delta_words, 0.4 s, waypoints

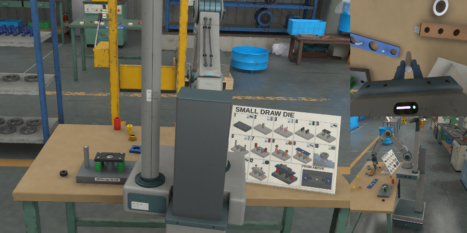R 105 660 1580, 0 100 0, 98 0 18, 19. Base. Camera 809, 1 37 93, 100 -3 0

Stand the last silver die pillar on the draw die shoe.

R left 128 up 1 near 108 tipnear 1 ccw 18 close 19 B500500500
